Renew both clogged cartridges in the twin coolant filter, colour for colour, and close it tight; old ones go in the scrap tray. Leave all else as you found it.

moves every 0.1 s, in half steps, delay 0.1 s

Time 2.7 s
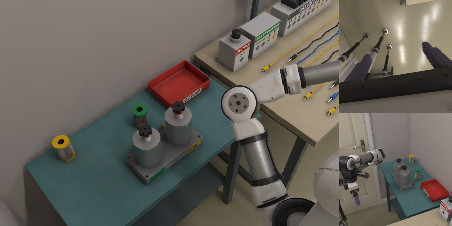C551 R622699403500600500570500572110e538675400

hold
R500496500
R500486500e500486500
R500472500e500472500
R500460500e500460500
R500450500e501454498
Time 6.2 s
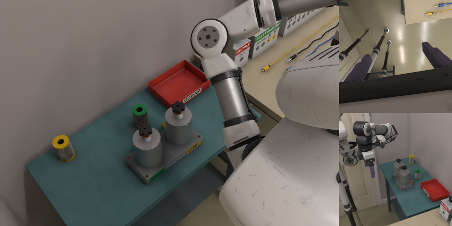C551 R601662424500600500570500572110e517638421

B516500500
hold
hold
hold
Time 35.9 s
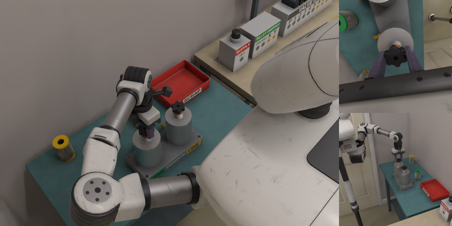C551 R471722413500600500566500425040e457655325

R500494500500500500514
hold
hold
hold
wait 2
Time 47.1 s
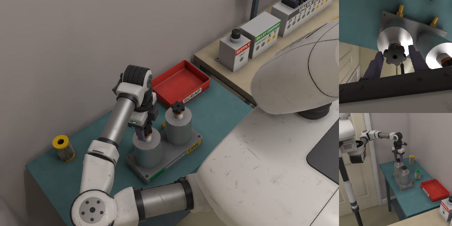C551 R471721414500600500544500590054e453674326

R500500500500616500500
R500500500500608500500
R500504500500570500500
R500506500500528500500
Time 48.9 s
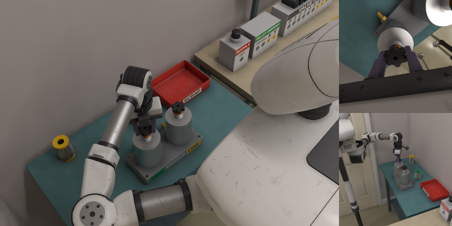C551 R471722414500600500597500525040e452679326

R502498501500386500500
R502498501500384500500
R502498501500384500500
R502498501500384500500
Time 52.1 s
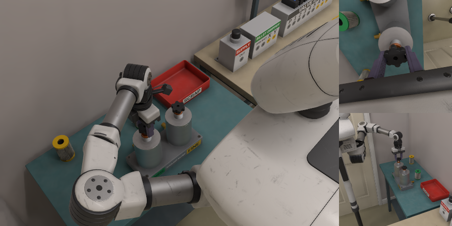C551 R471720414500600500566500425040e458653325

R500484500
R500480500
R500468500e504492498
R500458500e505490497
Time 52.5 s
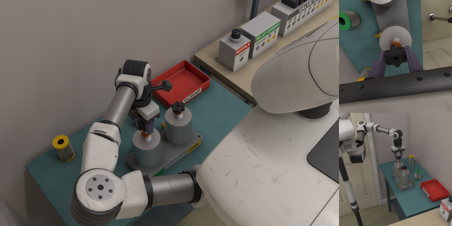C551 R471716414500600500566500425040e459651324

R500468500
hold
hold
hold
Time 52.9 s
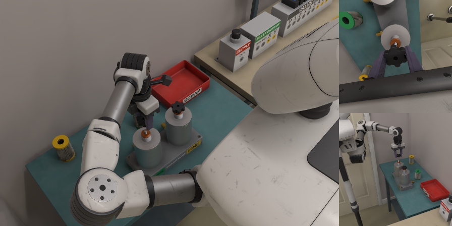C551 R471710414500600500566500425040e460650324

R492500494
R484500484
R467502470
R455504457
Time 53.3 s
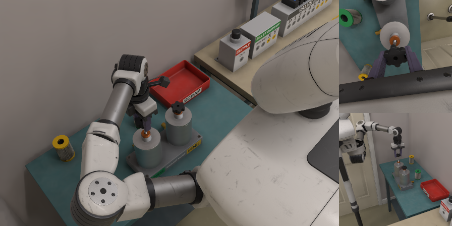C551 R469711412500600500566500425040e460650322

R438506443
R430512434
R429526433
R433544437e518540447
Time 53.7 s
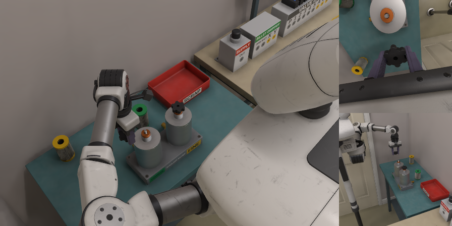C551 R457712400501600501566500425040e464653311

R447568451e509548461
R463588466
R481600482
R494604492
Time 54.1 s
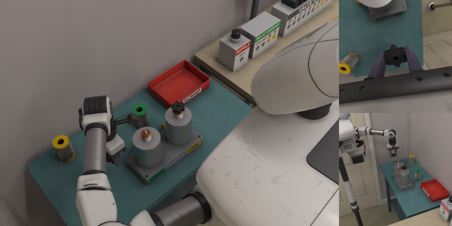C551 R447727391501600500566500425040e466663303

R498606499
R500606500
R500602500
R500594500
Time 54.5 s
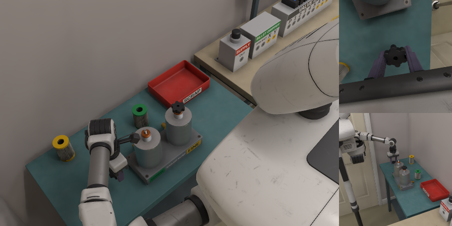C551 R447746390501600500566500425040e464672303

R498578499e493546505
R498560499e497542500
R500540497e499526502
R501530498
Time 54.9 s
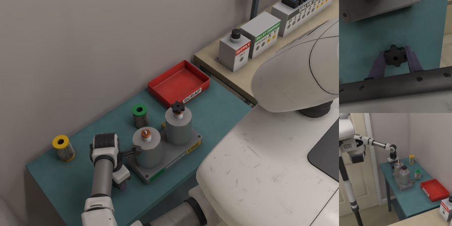C551 R447764390500600500566500425040e463681304

R500518500
R502516501
hold
R500502500
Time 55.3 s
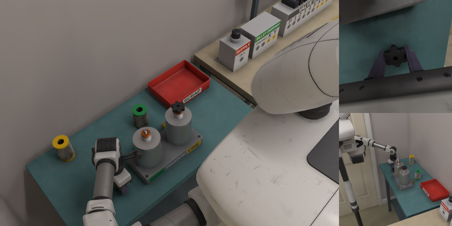C551 R447768390500600500566500425040e462684304

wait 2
R500500500
hold
R500502500
R500504500
R500506500
R500506500
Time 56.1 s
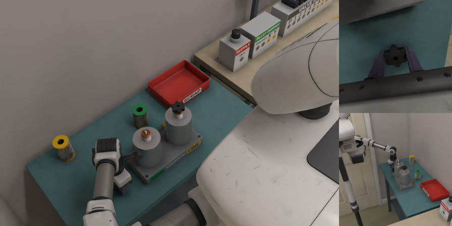C551 R447768390500600500566500425040e462685304

hold
hold
hold
R500502500
R500504500
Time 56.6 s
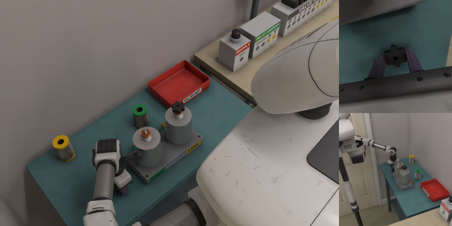C551 R447769390500600500566500425040e462685304

R500504500
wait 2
R500504500
R500506500
hold
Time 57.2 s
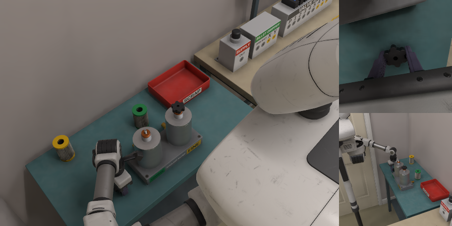C551 R447770390500600500566500425040e462685305

R500506500500500500500
hold
hold
R500504500500500500516
R500502500
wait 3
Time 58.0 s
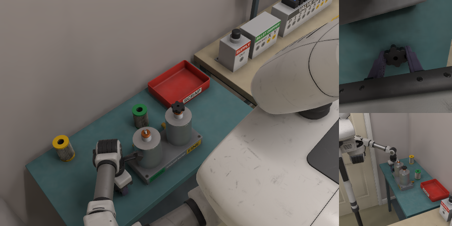C551 R447770390500600500566500425041e462685305

hold
hold
R500492500
R500480500
R500458500
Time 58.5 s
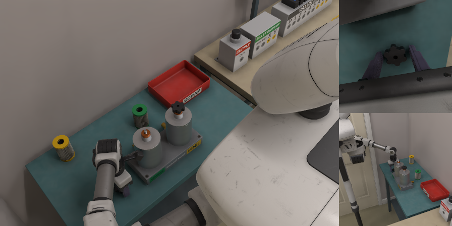C551 R447769390500600500566500425056e462685305

R500440500
R500420500
R500406500
R500398500
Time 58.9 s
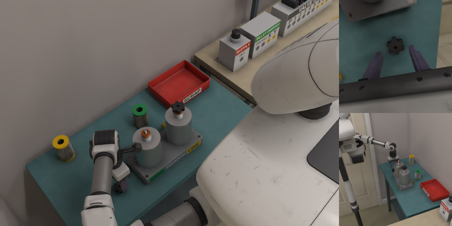C551 R447756390500600501566501425056e463679303

R500396500
R500396500
R502396501e511456496
R508396506
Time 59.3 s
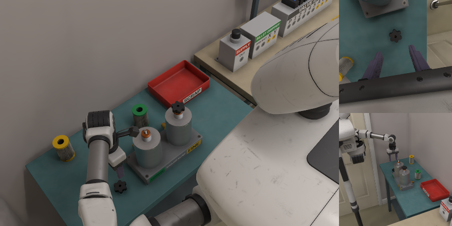C551 R447734390499600501566501425056e466667302

R516400516
R533412533
R550432549
R564460564
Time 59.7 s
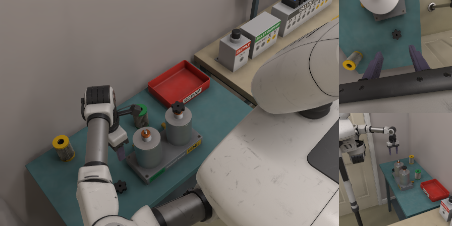C551 R451715394499600501566501425056e467658304

R572482570
R575496573
R571504567
R553526549e477502556
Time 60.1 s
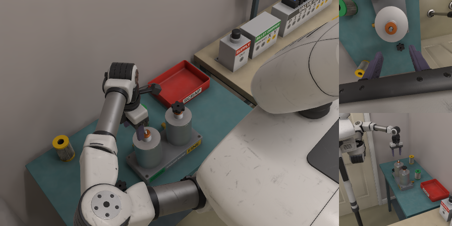C551 R466712408499600500566500425056e462651316

R531544528
R512544510
R503530503
R500514500
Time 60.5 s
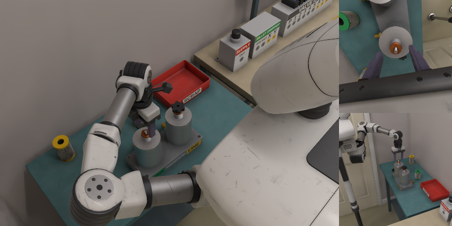C551 R471719414500600500566500425056e458652325

R500506500
hold
hold
hold
R500510500
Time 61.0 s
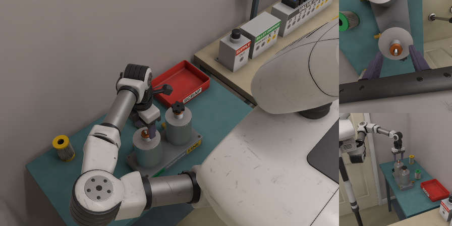C551 R471720414500600500566500425056e458653325

R500522500
R501530498
R501530498
R500528500
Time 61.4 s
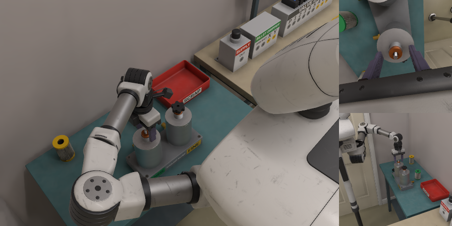C551 R471724414500600500566500425056e457655325

R500526500
R500518500
hold
hold
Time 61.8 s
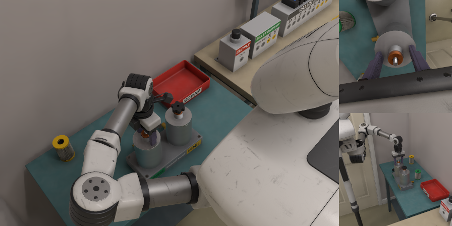C551 R471729413500600500566500425056e456657325

hold
R500498500500500500460
R500500500500500500460
R500500500500500500460
hold
R500500500500500500460
R500500500500500500461
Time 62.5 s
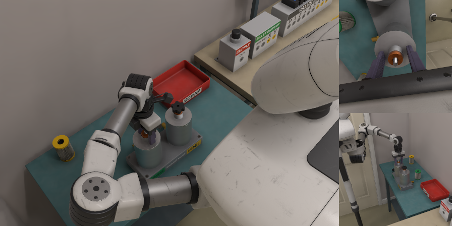C551 R471729413500600500566500425039e456657325

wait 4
R500496500
R500494500
R500490500
R500490500
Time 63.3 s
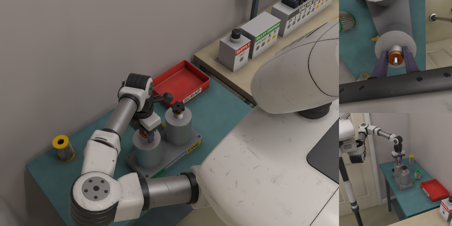C551 R471729413500600500566500425032e457657325

R500490500
R498490499
R498488499
R500486500
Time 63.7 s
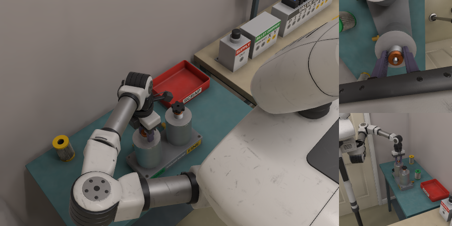C551 R471727413500600500566500425032e457656325

R500486500
R500488500
hold
hold
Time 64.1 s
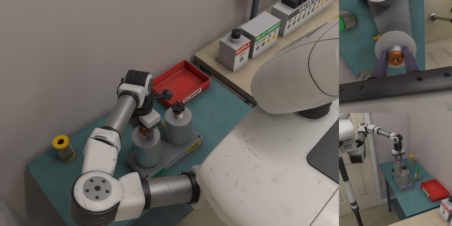C551 R471725413500600500566500425032e457655325

hold
hold
hold
R501496498
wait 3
R501492498
R501488498
R501484498
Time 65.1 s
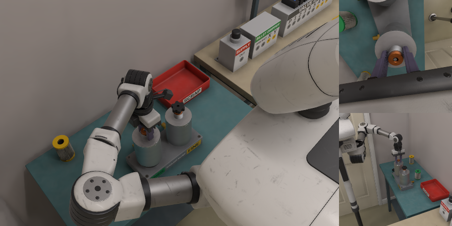C551 R471725413500600501566500425032e457655325

R501484498
R498482499
R498482499
R501482498
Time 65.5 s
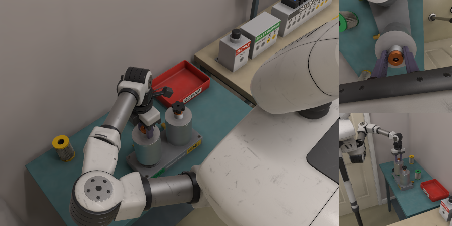C551 R471722413500600501566500425032e458654324

R501484498
R500484500
R500482500
R500480500
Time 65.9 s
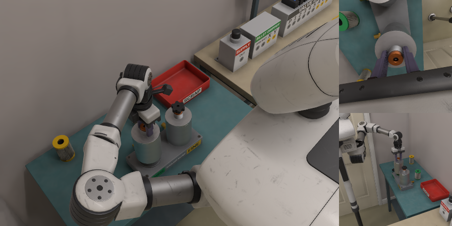C551 R471719413500600500566500425032e458652324

R500480500
R500472500
R500462500
R500450500e504492498
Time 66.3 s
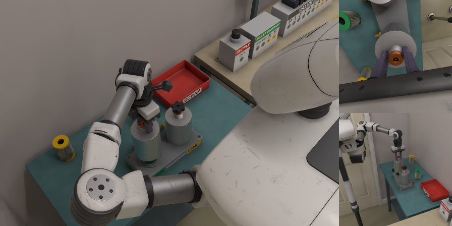C551 R471715413500600500566500425032e459651324

R500442500e498506499
R500438500e493514502
R499436502e497502503
R500434500
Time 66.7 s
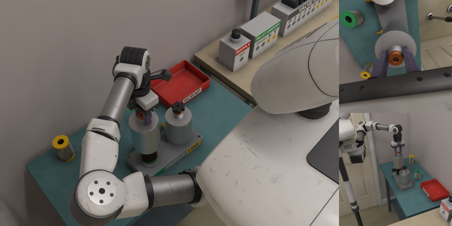C551 R471704413500600500566500425032e459651324

R500432500
R500432500
R500436500
R500444500
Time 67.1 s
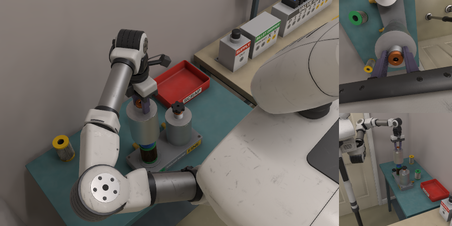C551 R471691413500600500566500425032e461647325

R500454500
R502466501
R502480501
R500488500
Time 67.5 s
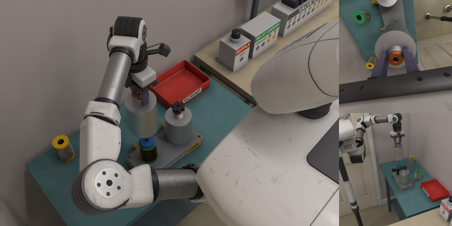C551 R471683413500600500566500425032e462643325

hold
hold
hold
R494498501
R487498503
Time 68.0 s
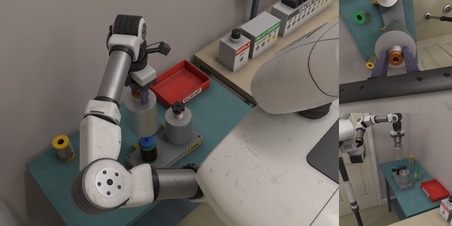C551 R471682413500600500566500425032e463642325

R473498504
R462498505e492512506
R447498508
R436498512
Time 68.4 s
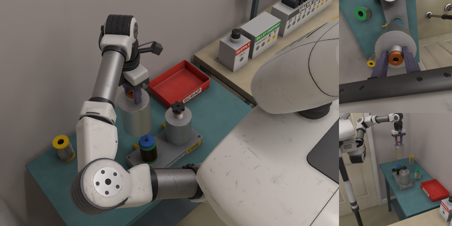C551 R465682414500600500566500425032e462643326

R425496515
R419496516
R416498516
R419504516
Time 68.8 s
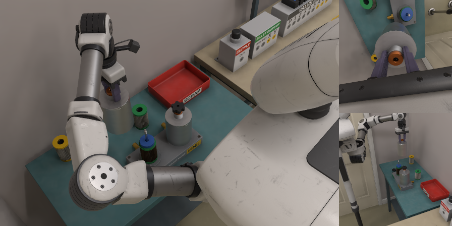C551 R450682417500600500566500425032e460646329

R423516514
R429532514
R441552511
R458568509
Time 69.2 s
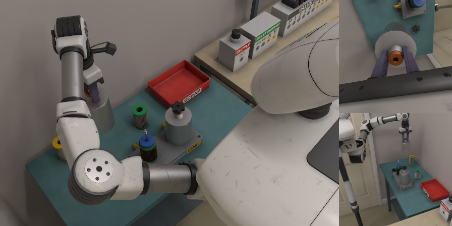C551 R434687420500600500566500425032e457649334

R478576505e484546497
R490580502e485546496
R498584499
R501584498
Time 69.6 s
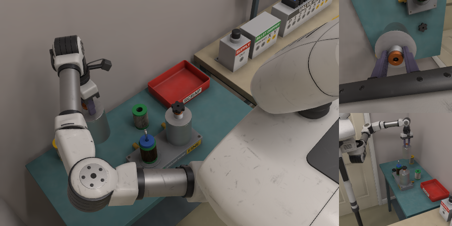C551 R430703421500600500566500425032e454657335

R501582498
R500580500
R500578500
R500572500
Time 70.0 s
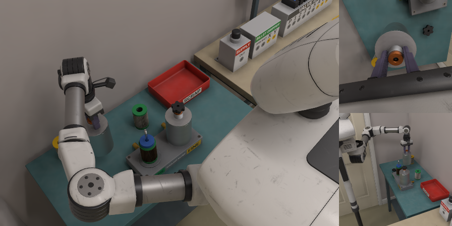C551 R430719420500600500566500425032e452665333

R500560500
R501548498
R503534500
R501524498
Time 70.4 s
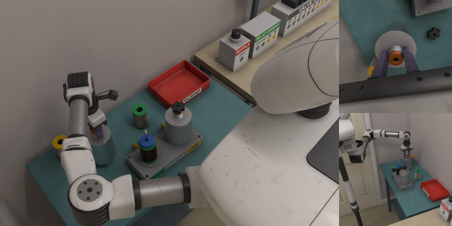C551 R430733420500600500566500425032e451672333

R500514500
R500510500
R500508500
R501508498
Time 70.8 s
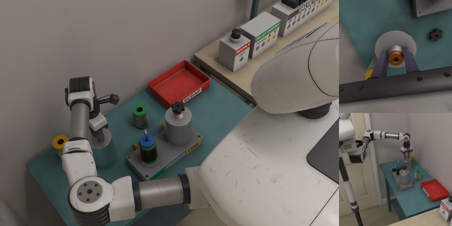C551 R430737420500600500566500425032e451674333

hold
hold
R500496500
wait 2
R500500500
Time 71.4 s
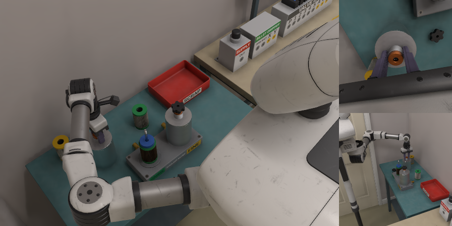C551 R430738420500600500566500425032e451674333

R500502500
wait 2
R500502500500500500540
R500502500500500500540
R500502500500500500540
R500502500500500500540
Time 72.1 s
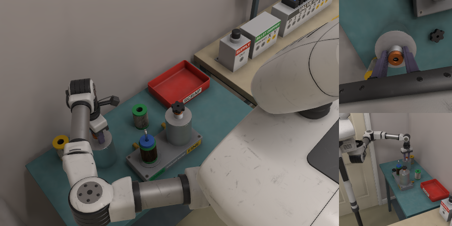C551 R430739420500600500566500425032e451675333

R500502500500500500540
hold
hold
hold
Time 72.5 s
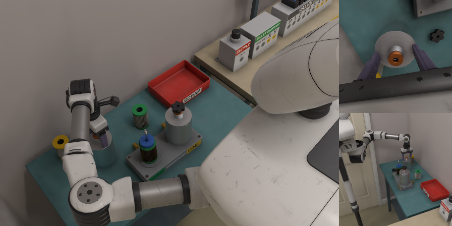C551 R430739420500600500566500425074e451675333

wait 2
R500490500
R500476500
R500456500
R500440500
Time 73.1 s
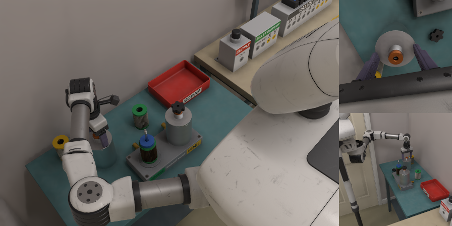C551 R430737420500600500566500425074e451674333

R506420499
R518410497e508460494
R543414492e510462488
R570432488
